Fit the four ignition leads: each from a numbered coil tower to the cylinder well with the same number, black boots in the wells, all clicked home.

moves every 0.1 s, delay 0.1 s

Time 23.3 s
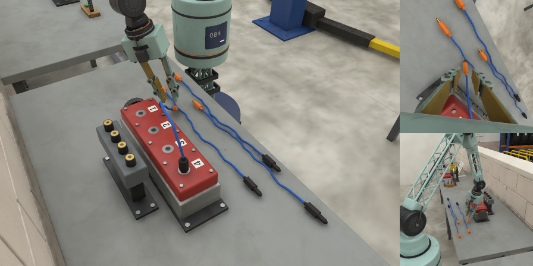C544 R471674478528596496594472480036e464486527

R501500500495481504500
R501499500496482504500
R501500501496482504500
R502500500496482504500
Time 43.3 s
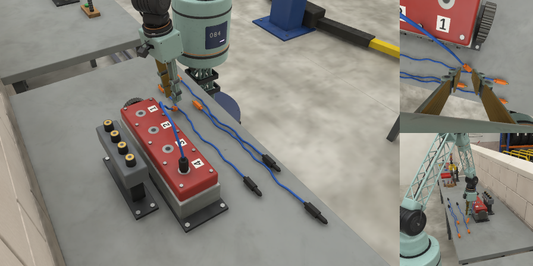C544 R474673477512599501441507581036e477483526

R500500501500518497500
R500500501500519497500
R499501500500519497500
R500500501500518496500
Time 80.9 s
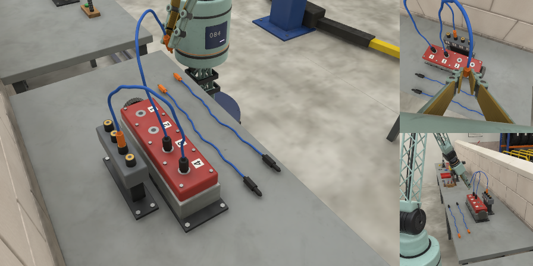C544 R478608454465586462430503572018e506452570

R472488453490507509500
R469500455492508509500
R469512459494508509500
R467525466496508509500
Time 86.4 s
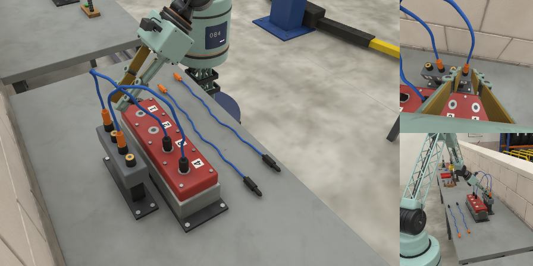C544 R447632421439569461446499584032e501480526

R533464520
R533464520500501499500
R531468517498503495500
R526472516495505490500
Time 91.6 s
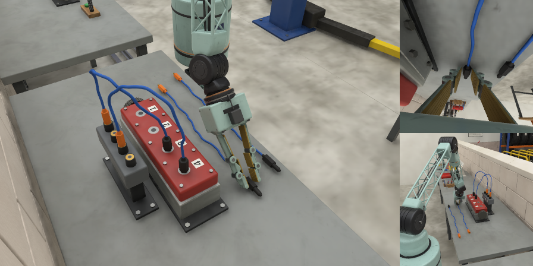C544 R534689398535576445584500554032e505518494

hold
hold
hold
hold
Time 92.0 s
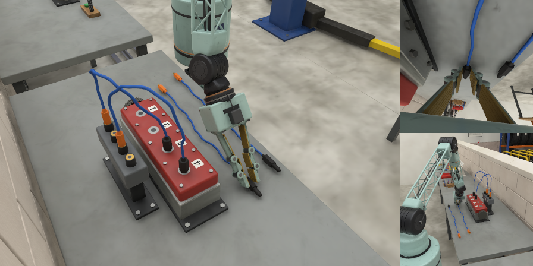C544 R534689398535576445584500554024e505518494

hold
R500489501
R500477503500499500500
R498471505501495504500
R496472504502489507500
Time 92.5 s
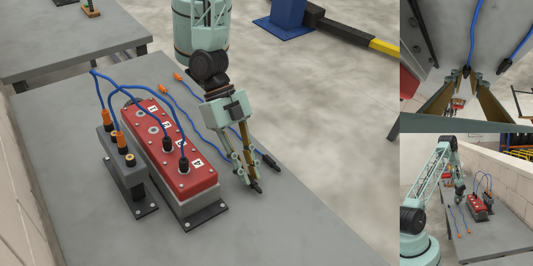C544 R534685398535576445584500554024e505514497

R495474505503487508500
R495475505503488508500
R495476504502489508500
R494477506502489508500
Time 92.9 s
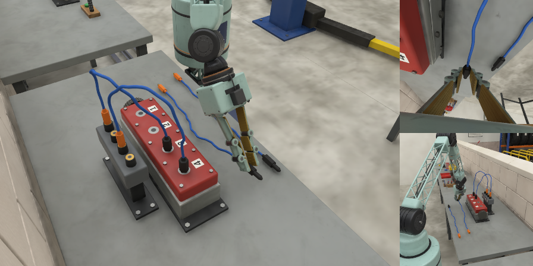C544 R532674400535580451575507565024e504504503

R494478509502489508500
R493479511503489509500
R492480512503489510500
R490482513503489512500
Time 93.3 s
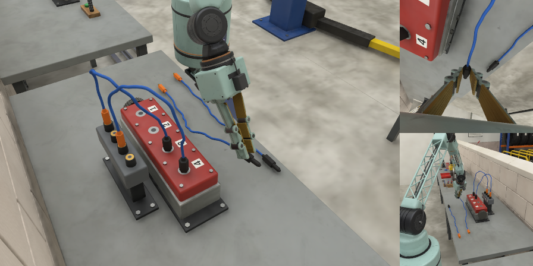C544 R529663404532586459560515578024e503497510

R490483513502490513500
R490484514502491514500
R488485514502491514500
R487487514503492515500
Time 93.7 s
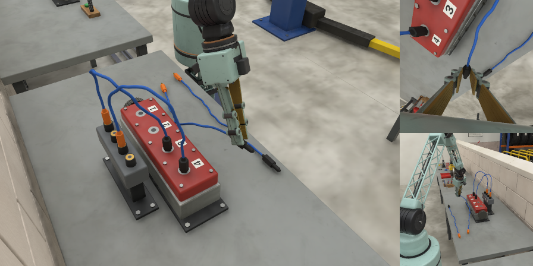C544 R525655409522591465544522587024e506489516

R486489515502492515500
R486490516502492516500
R485491517501492516500
R486492518501492516500
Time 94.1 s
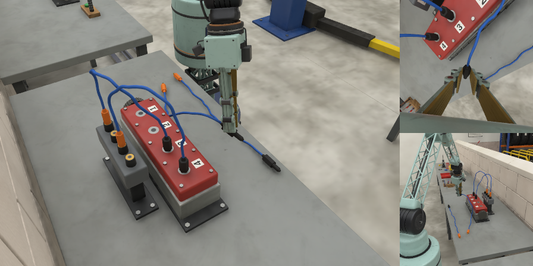C544 R519650416507595468527529592024e509483523

R486492518501492516500
R485494518501492516500
R484495518500491516500
R483495519500491516500
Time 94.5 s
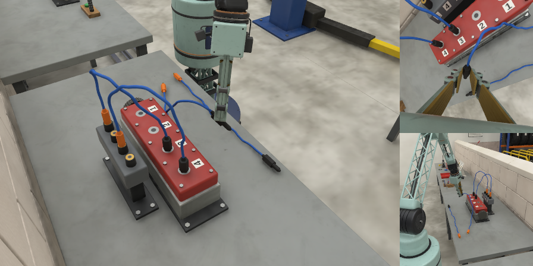C544 R513646422493595468511533594024e513478528

R482494519500491517500
R479495518501491517500
R477497516501491517500
R475498514502491518500
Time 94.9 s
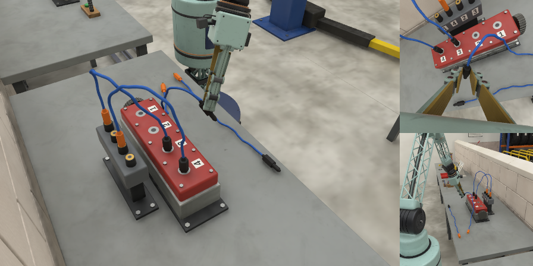C544 R504644431476590464487533593024e517474533

R475499511502492518500
R474500506502493518500
R473502502503493518500
R474503499503493519500
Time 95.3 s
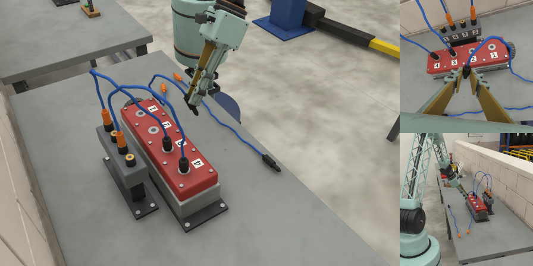C544 R493643436460583462467526591024e519475533

R474503496503493519500
R474502492503493519500
R473503490503494517500
R472505487502495515500
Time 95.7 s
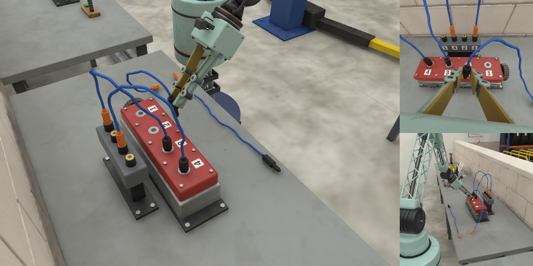C544 R482644434445573460452511587024e520480527

R473505487501497511500
R476504487500499506500
R482503490500499503500
R491502495
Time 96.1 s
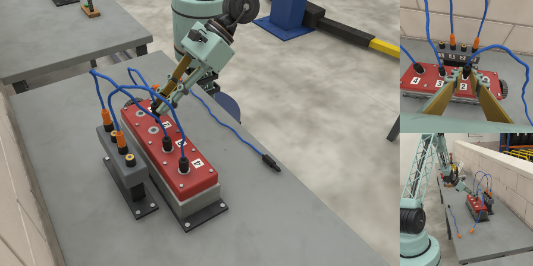C544 R471646428436565459447501585024e518487519

hold
hold
hold
hold
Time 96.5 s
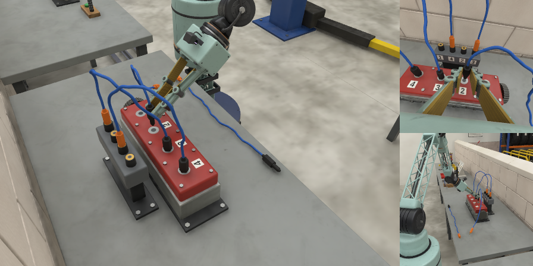C544 R468646427436564458446501584024e517488518

hold
hold
hold
hold
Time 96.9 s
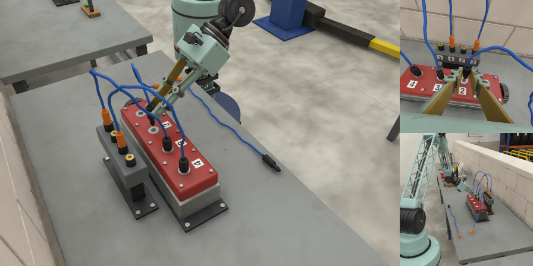C544 R468646427436564458446501584024e517488518

R500505499
R500510498
R500512498
R500511499
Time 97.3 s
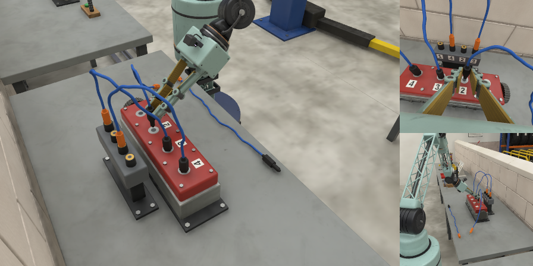C544 R468648426436565459446500584024e517490517

R500511500
R500512500
R500513500
R499514499
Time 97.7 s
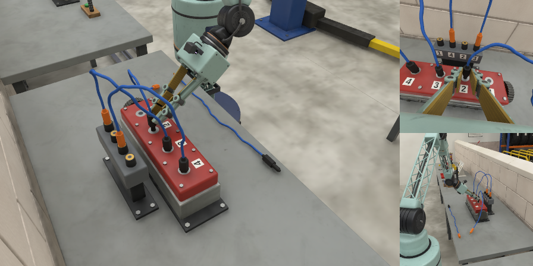C544 R469653426436564458446501584024e517493513

R500514499
R501515499
R500517499
R499513499
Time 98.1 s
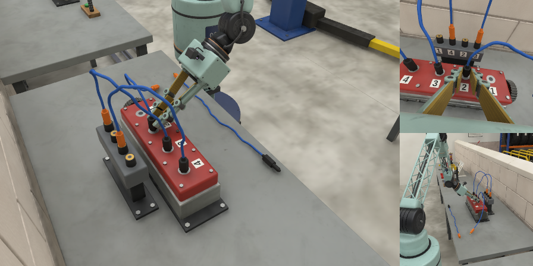C544 R469657426435563458446500584024e518497510

R499510499
hold
hold
R499504498
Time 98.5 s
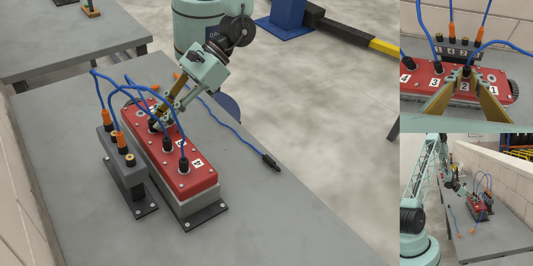C544 R469658426434562458446501584024e519498509

R499499497
R499498497
hold
hold
